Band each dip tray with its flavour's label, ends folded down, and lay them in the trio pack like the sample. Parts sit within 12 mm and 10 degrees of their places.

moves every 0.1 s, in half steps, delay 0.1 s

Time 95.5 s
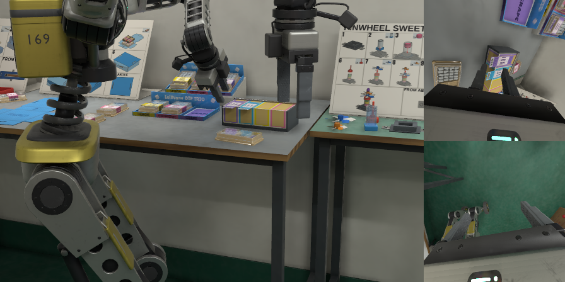C517 R531556482500600500514500401110e466487454 L505585642529579555534438571033e483512678

L508514510
L513528518500502500500
L515532522
L515528522
L510524520
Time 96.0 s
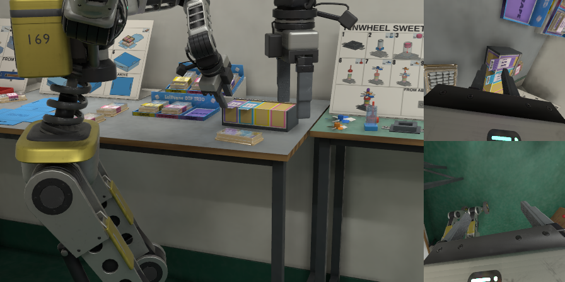C517 R531556482499600500514500401110e466487454 L508590645529579554535438571033e482514679

L508520514
L505512507
hold
hold
L500498500500500500467
hold
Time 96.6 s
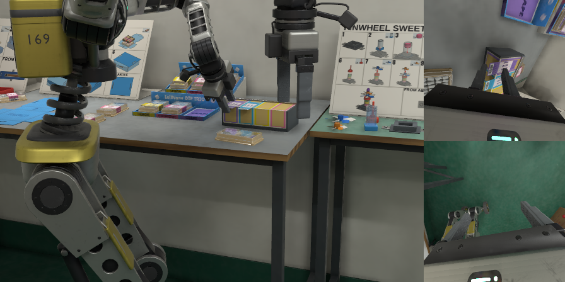C517 R531556482499600500514500401110e466487454 L509594648529579554535438571033e480516681

hold
L501500502
L501496502
L498478501
L498456501
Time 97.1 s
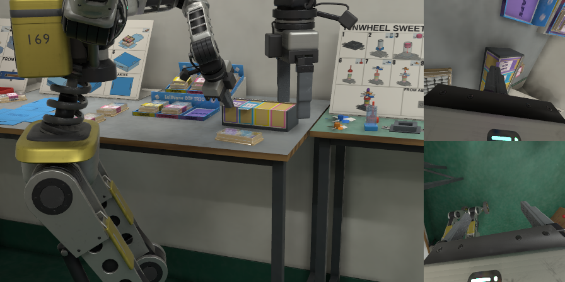C517 R531556482499600500514500401110e466487454 L510593648529579554535438571000e480516681

L498436501
L501422502e481452512
L504416500e479450508
L509418496502502499500e485456501
L514430474506504498500e512458476
